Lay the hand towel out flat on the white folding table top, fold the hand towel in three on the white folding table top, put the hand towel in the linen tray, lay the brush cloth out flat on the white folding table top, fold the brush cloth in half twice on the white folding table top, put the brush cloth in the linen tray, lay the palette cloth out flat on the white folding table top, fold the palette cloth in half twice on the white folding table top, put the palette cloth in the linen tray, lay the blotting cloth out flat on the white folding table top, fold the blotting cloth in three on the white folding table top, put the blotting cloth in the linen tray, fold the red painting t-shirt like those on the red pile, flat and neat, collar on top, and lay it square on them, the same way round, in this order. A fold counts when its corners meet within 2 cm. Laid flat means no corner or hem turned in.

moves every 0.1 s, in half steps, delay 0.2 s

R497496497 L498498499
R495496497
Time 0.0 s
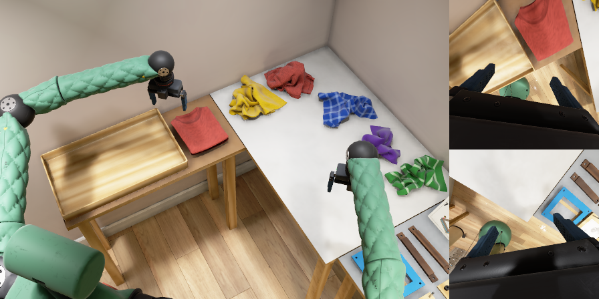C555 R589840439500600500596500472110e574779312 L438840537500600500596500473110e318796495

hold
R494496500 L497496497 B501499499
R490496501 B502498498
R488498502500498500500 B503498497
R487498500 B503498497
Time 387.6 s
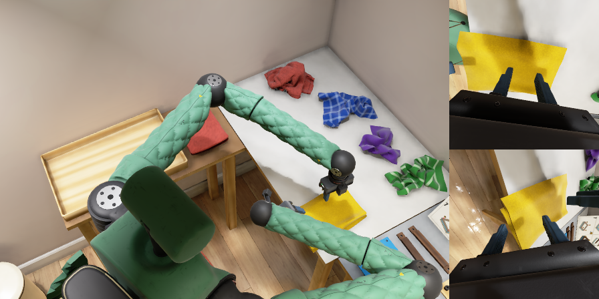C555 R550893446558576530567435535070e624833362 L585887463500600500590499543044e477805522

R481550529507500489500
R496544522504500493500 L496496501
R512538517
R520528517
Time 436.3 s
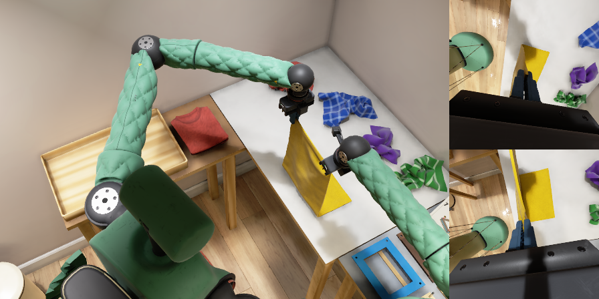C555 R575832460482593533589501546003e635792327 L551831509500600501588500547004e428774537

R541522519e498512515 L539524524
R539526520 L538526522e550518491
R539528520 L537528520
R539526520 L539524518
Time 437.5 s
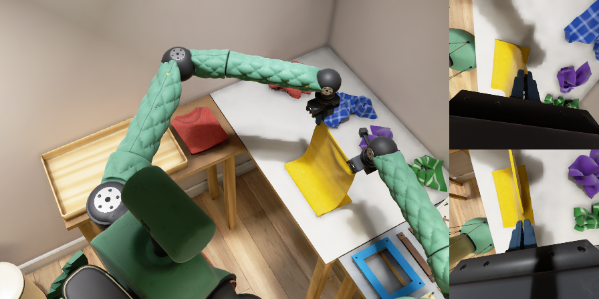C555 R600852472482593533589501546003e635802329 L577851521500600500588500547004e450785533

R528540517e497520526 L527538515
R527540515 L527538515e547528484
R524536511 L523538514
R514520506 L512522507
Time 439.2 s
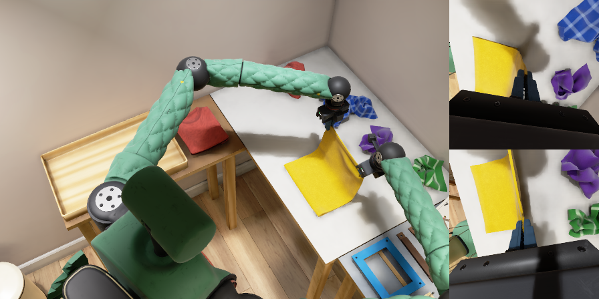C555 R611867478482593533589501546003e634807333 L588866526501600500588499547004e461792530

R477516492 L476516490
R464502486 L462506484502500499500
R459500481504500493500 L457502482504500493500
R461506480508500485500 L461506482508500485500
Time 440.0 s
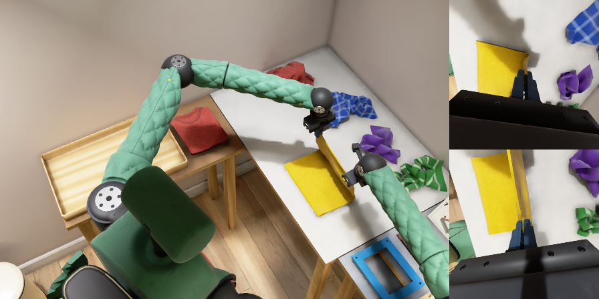C555 R600872473493592538588488545003e634809329 L577871521512599507588486546004e448794535

R468518485511500480500 L466518485509500481500
R468522485509500483500 L468522485507500483500
R471524486508500485500 L470526484508500485500
R471524488508500485500 L473526485508500485500
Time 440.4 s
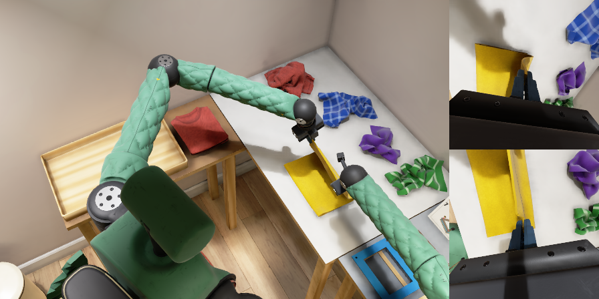C555 R594876470506589545585472544003e634810327 L570875518526596514585471545004e436796538

R471526486507500483500 L471526486508500485500
R471526486507500483500 L469526486507500483500
R471526488508500485500 L471524488507500483500e471524502
R471530486508500485500 L473526487508500485500
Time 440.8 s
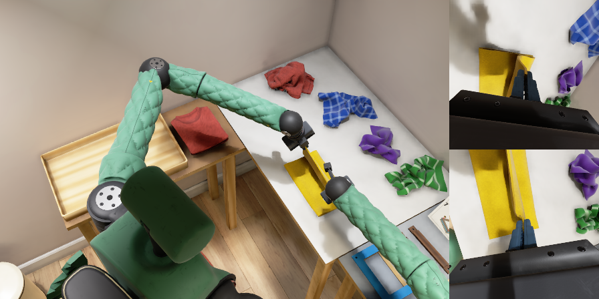C555 R588882467516585550581460542003e634815327 L565881515536591519581459542004e428801539

R473532485507500483500e494528514 L474528489508500485500
R475530487508500485500 L476530489508500485500
R474530489508500485500 L476530489508500485500
R478530488506500486500 L476530489507500488500
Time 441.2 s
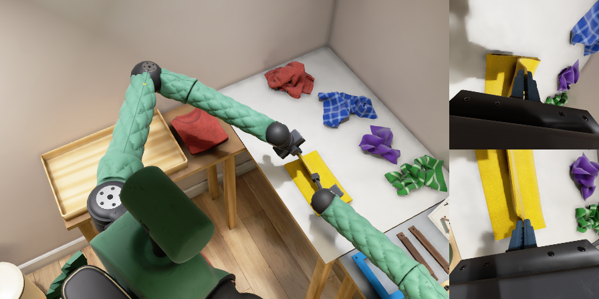C555 R582888464525580555576449540003e633821328 L559887513546585524575448540004e420805539

R486514494 L485516492504500493500
R495504497501500498500
R499498498
hold
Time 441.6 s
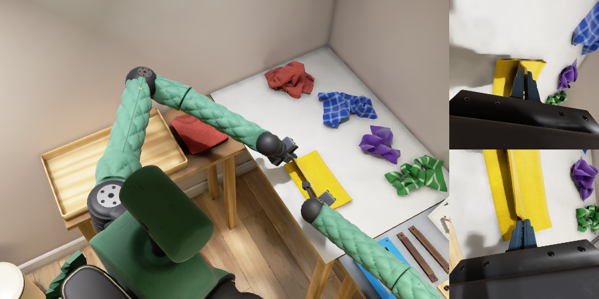C555 R579894463531576558572442538003e632826329 L556893511553581528571441538004e414812539

hold
R494504495503500495500 L493506498503500495500
R489512493504500493500 L488516495504500493500
R487516491505500490500 L486524494504500493500
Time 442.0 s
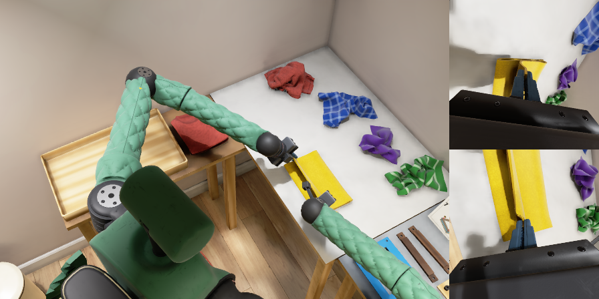C555 R579894463531575558572442537003e632826329 L556893511553580528571440537004e414812539

R487516491505500490500 L488522493505500490500
R487518491505500490500 L488522493505500490500
R489518493504500493500 L488520493504500493500
R492510494503500495500 L492510494
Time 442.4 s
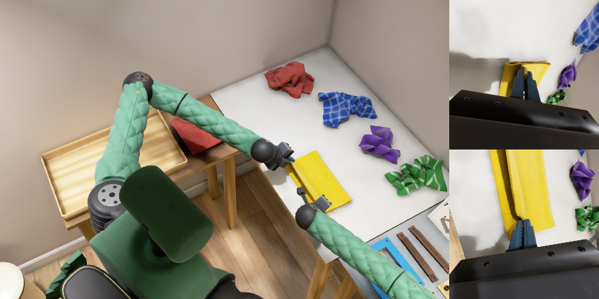C555 R576898461535571561568436535003e631830329 L553898510558576530567435535004e411817539

Re501500510 L497502497501500498500
R499498498 L499498498
hold
hold
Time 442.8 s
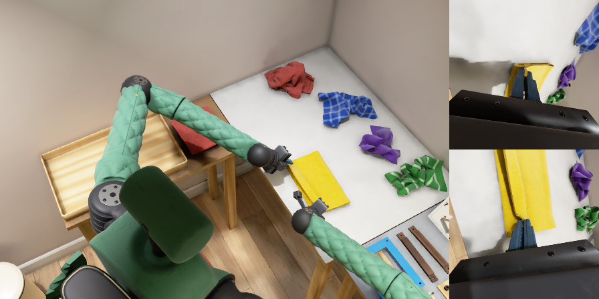C555 R575900461537569562566433534003e630833330 L552901509560574531565432534004e408821538

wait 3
L499498498
hold
L499496498
Le513494500
hold
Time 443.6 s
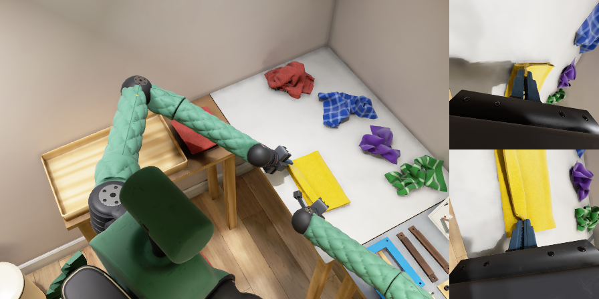C555 R575900461537569562566433534003e630833330 L552901509560574531565432534004e408821538

hold
hold
hold
R499498498500500500514 L498498499500500500509
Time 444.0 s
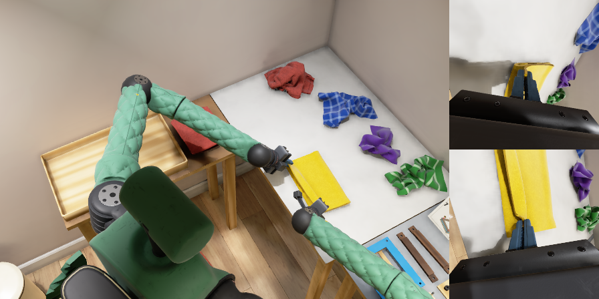C555 R575900461537569562566433534003e630832330 L552900509560574531565432534004e409820538

R499498498500500500510
hold
hold
R498498499500500500509 L499496498500500500509
R500496500
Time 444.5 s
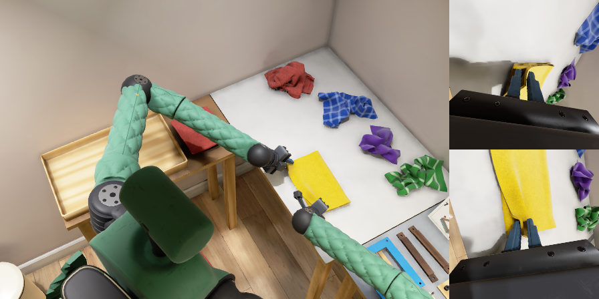C555 R575900461537569562566433534013e630832330 L552901509560574531565432534013e409820538

R500496500 L499494498
hold
R495494491 L492492494
R487490479 L482486489
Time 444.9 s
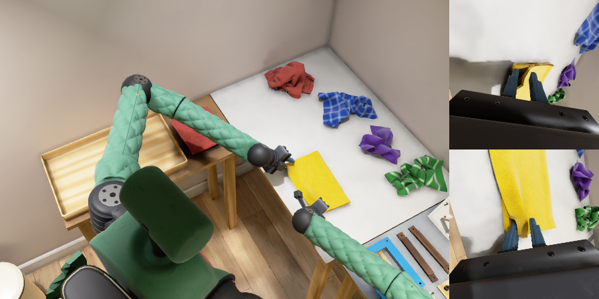C555 R575900461537569562566434534022e630832330 L552900509560574531565433534022e409820538

R482484468 L473480485
R479480465 L468480483
R480480468 L468480483
R483482470 L468480483
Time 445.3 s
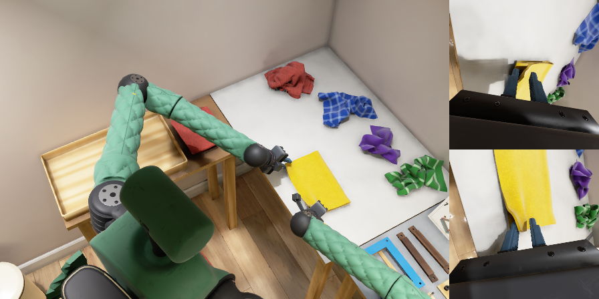C555 R573898456537569562566433534022e630832328 L548898507560574531565432534022e406819538

R487486477 L475484485
R492492488
hold
hold
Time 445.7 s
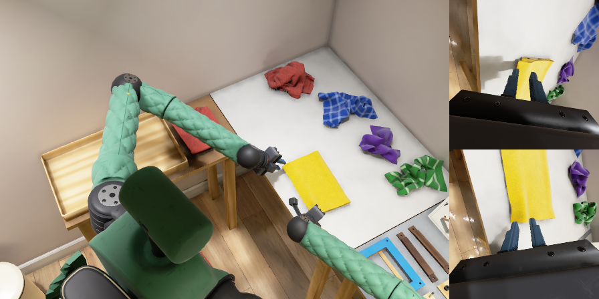C555 R570895451537569562566433534022e631832324 L542894504560574531565432534022e400818538

hold
hold
R493504504493510496500 L501502498500502500500
R488510510486520494504e493512580 L503510497500504500504
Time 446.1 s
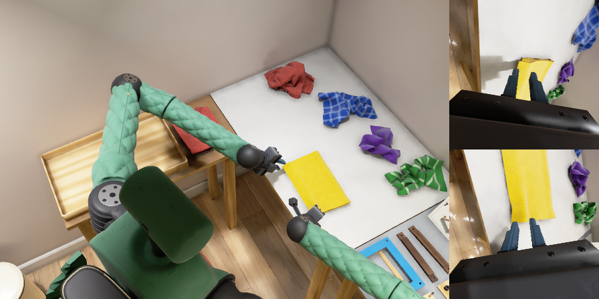C555 R570895451537569562566434534022e631832324 L542895504560574531565433535022e400818538

R486512515483524491500 L506514498500506500500
R488512514483524491500 L506514498500506500500e515500502
R487512512483524491497 L505512496500506500497
R487512512483524491500 L507512494500506500500
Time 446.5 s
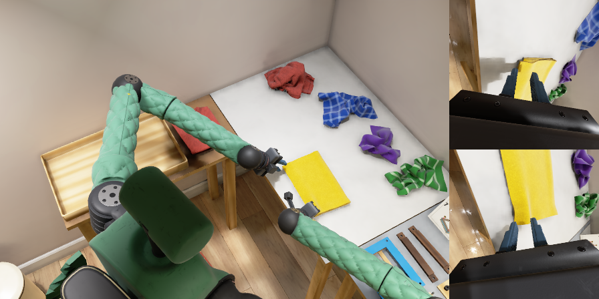C555 R568897453548572550568433532026e629834336 L544897504561574529566433533026e401819538

R489510512483524493500 L507510494500506500500
R491512511483522493500 L507512496500506500500
R496512507488514495500 L508512498
R501510502 L508510498
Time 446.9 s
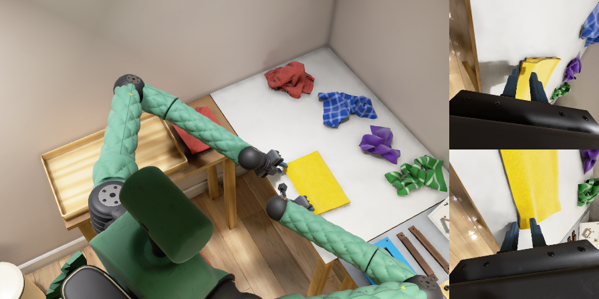C555 R566900456559575531569434529023e625839354 L545900503562574527568433530023e402820538

R505506496 L503504497
R503500495500500500504 L501498498502500499504
L499498498
hold
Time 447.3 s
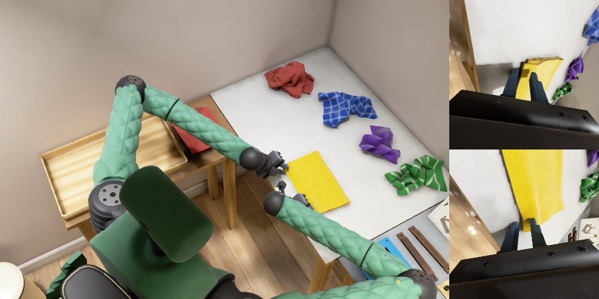C555 R566903457561575525569434528023e623841359 L546902504562574526568433529023e403821538

L499498498500500500497
R499498498500500500497
hold
hold
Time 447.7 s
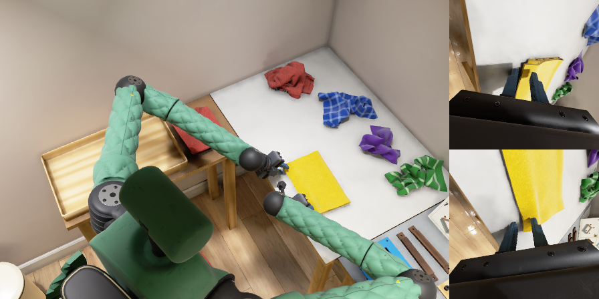C555 R566902457561575525569434528027e623841359 L546903504562574526568432529024e403821538

hold
hold
hold
R501498498
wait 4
L501500498
L501504498
L499506498
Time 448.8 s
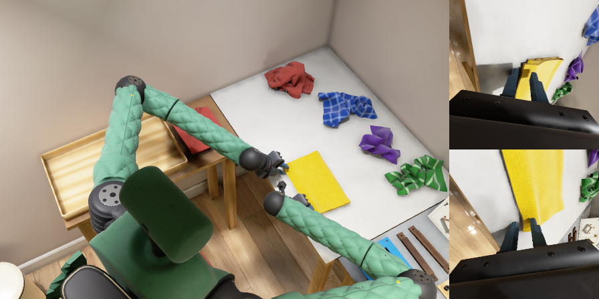C555 R566902457561575525569434528024e623841359 L546902504562574526568432529024e403821538

L499496498
hold
hold
hold
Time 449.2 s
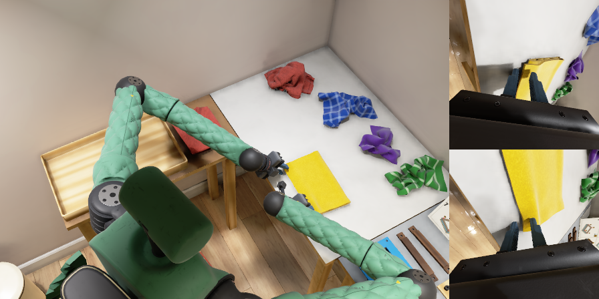C555 R566902457561575525569434528024e623841359 L546903504562574526568432529024e403822538

hold
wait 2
R499502498
R499504498
R499504496
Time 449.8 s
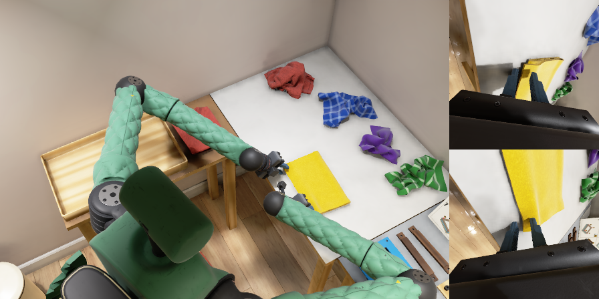C555 R566902457561575525569434529024e623841359 L546903504562574526568432529024e403821538

R499498498
hold
hold
hold
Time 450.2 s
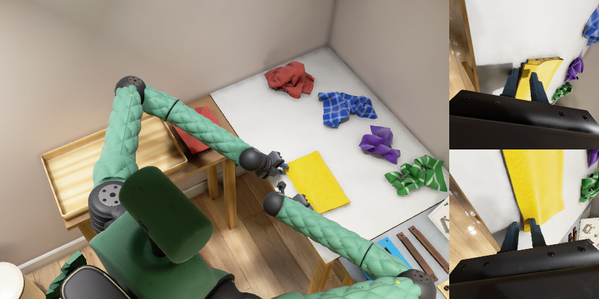C555 R566903457562575525569433528024e623842359 L546903504562574526568432529024e403821538

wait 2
R506498498 L504496499
R511498501 L509496502
R513498502 L513496502
R511496503 L513498502
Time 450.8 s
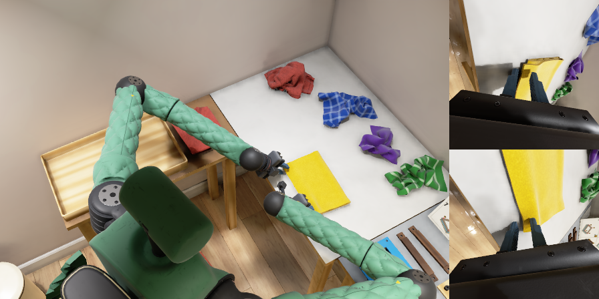C555 R566903457561575525569434529024e623842359 L547903504562574526568432529024e403821538

R512496505 L511498503
R511496503 L509496502
R508498500
L501496498
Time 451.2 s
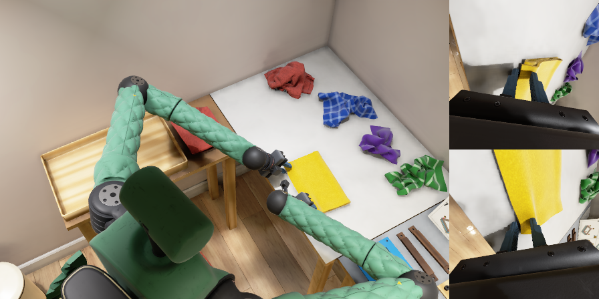C555 R569903459561575525569434529024e623841358 L549903505562574526568432529024e405822538

R499498498
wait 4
L501498496
hold
hold
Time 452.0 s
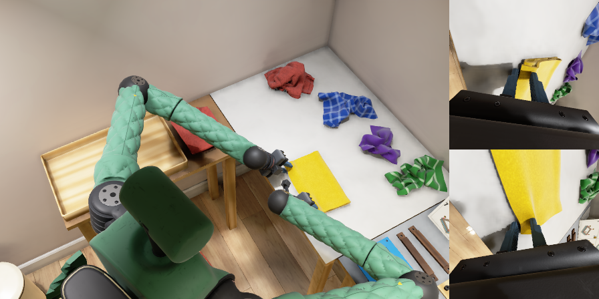C555 R569903459561575525569434529024e623841357 L550903505562574526568432529024e406821538

hold
R501492498 L502492499
R502488499 L502488499
R502484499 L504484499
R502484499 L504484499
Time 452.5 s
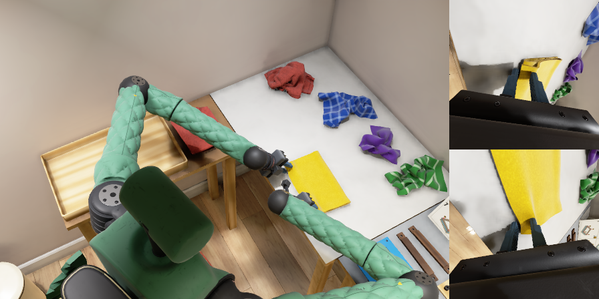C555 R570902459561575525569434529024e624840357 L550902505562574526568432529024e406821538

R504482499 L506482500
R506482498 L506482500
R506484500 L506484500
R506488500 L504488499
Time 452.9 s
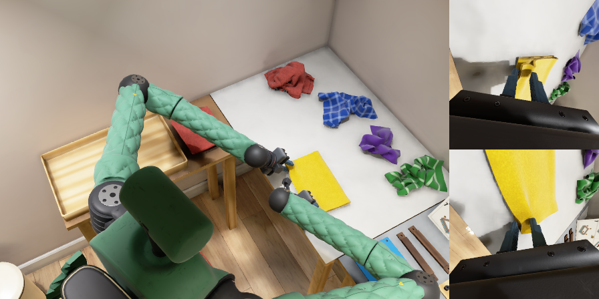C555 R570900459561575525569434528024e624839357 L551899506562574526568432529024e406820538

hold
L501494498
hold
R499496496
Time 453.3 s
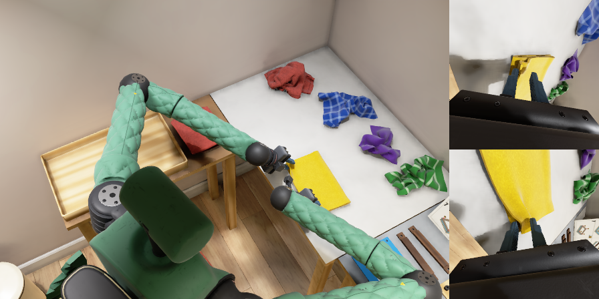C555 R571897459561575525569434529024e625838357 L552898506562574526568432529024e407819538

hold
R501498498500500500504 L499498498500500500504
R504500499 L502500499
R504502501 L504502501
R507506502 L508504500
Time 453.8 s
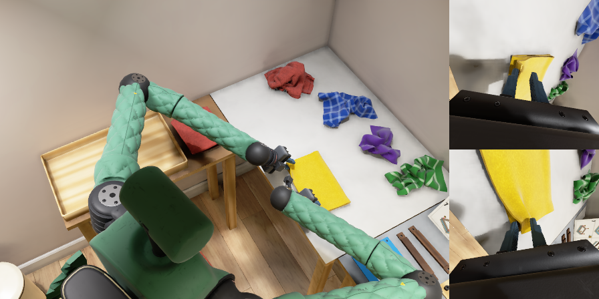C555 R571897459561575525569434529027e625838356 L552897506562574526568432529024e407819538

R509506502 L508504500
R511506501 L509504502e519500501
R509504502 L509504502
R509500502 L509500502
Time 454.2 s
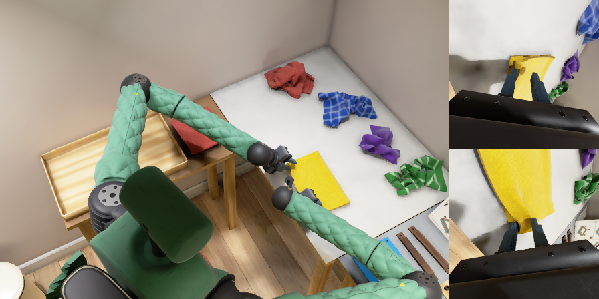C555 R573899460561575525569434529028e625838356 L553899506562574526568432529028e408820538

R507498502e501494502 L506498500
L504496499
hold
hold
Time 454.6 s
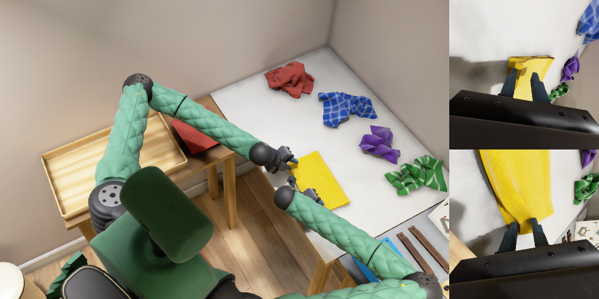C555 R575900461561575525569434529028e625838356 L555899507562574526568432529028e410819538

R501496498
hold
hold
hold
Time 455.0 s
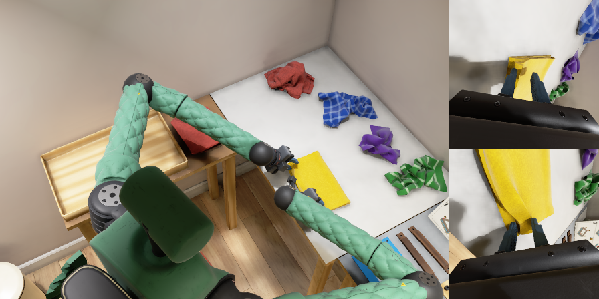C555 R575900461561575525569434529028e625837356 L555899507562574526568432529028e411819538

L499498496500500500493
L497500497500500500486
L494500495
L493500496500500500483
L494500495
L494500495502500499495
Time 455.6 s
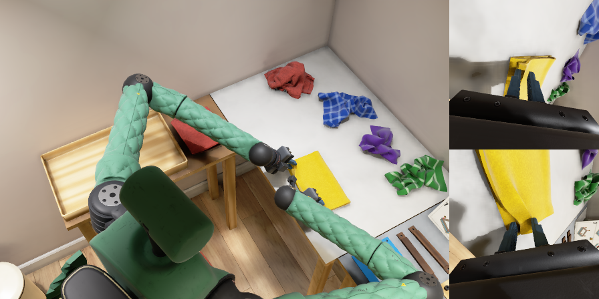C555 R575900461561575525569434529028e625837356 L555900507562574526568432529006e410819538

hold
L495498497500500500500
L497498497
hold
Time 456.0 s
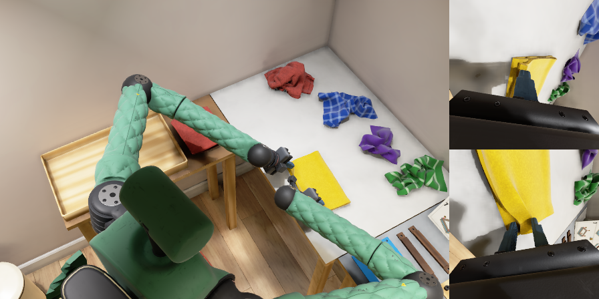C555 R575900461561575525569434529028e625837356 L554900507563573526568432529000e409820538

hold
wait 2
R490494495500500500504 L502482499
R481488491 L504468501
R474484489 L506460500
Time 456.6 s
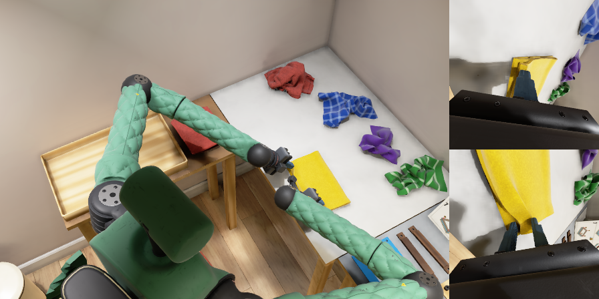C555 R575900461561575525569434529028e625837356 L553900507562574526568432529000e409820538

R474484489 L507460502
R473488494 L509462502e516476504
R470490497 L513464502
R468488497 L515462502
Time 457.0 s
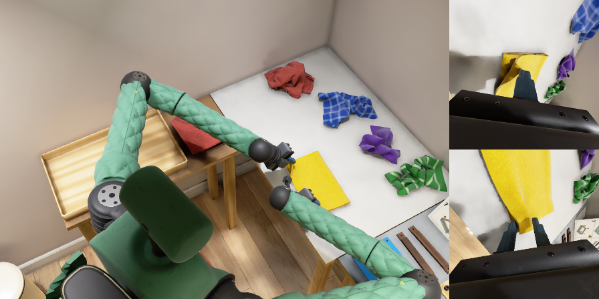C555 R570897459561575525569434529032e624838357 L555893507563574526568432529000e409817539

R470488498500500500503 L513464500
R482492497500500500503 L506476498
R493496496500500500503
R499498498500500500495
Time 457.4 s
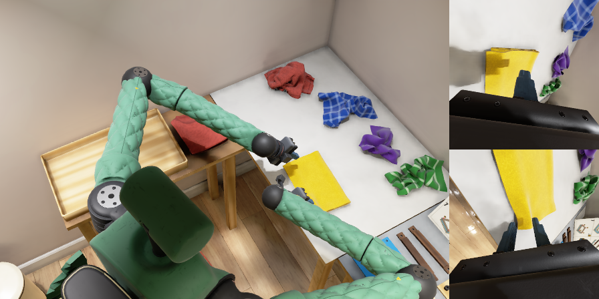C555 R564895459561575525569434529032e623839361 L558886508563574526568432529000e411812539

R499498498
hold
hold
L493506496495500512516
L486516494491500526532
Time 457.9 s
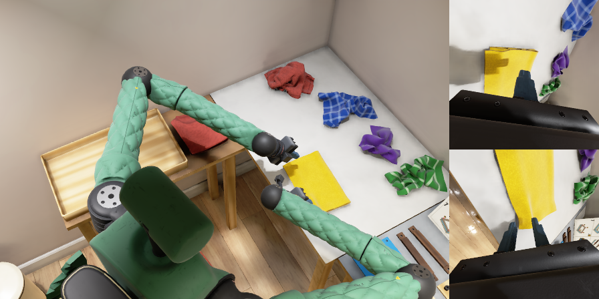C555 R563895459561575525569434529030e622840362 L558886508562574526568432529000e411811539

L484520490488500531500
L484524488486500531534e544474499
L483522491486500531500
L483520491488502531516
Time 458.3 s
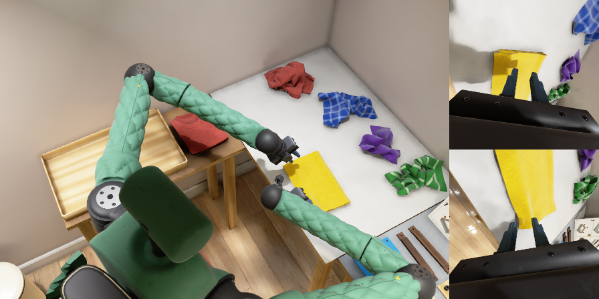C555 R563895459561575525569434529030e622840362 L555889507551583522577444532032e415807540

L484522488488502531500
L487518491487500527500
L494522495493500517500
L500526500498500507500
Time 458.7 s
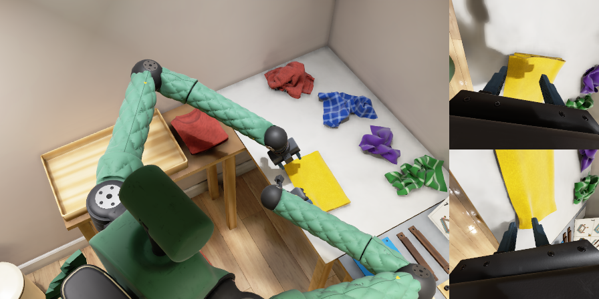C555 R563895459561575525569434529030e622839362 L552894506532594513587465536064e422803539

L504526499
L504522499e522512497
Re503500503 L504518499
L504512501
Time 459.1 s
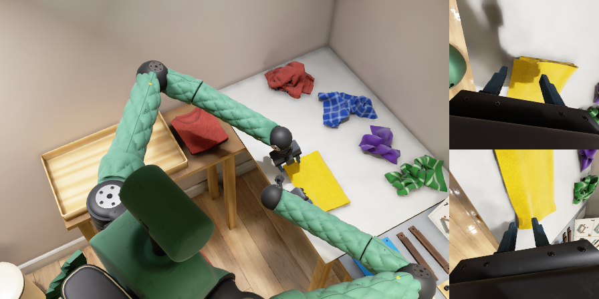C555 R563895459561575525569434529030e622839362 L552900506525596510589473537064e425805539

hold
hold
hold
hold
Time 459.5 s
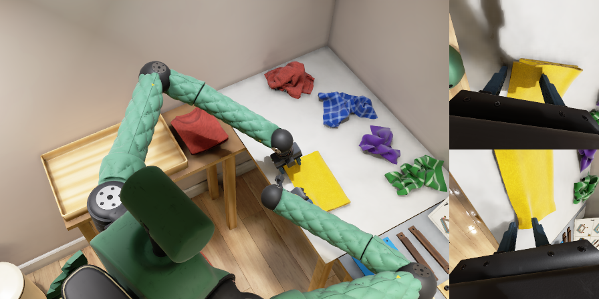C555 R563895459561575525569434529030e623839363 L553903506525596510589473537064e427805539

hold
L499500498
L499504498
L499506498
hold
L499496498
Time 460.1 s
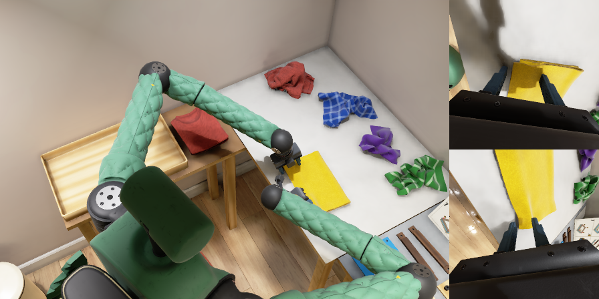C555 R563895459561575525569434529030e623839363 L552904506525596510589473537064e427806539

hold
hold
hold
hold
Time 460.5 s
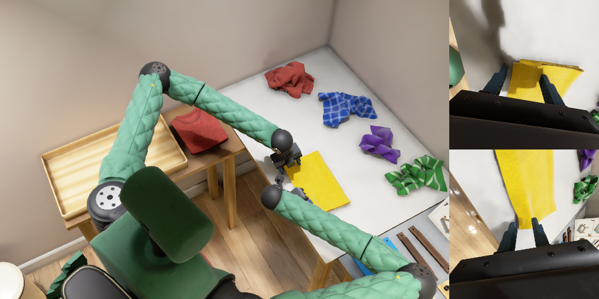C555 R563895459561575525569434529030e623839362 L553904506525596510589474537064e427806539

hold
L504498499
L509498502
L509496502
L509496502
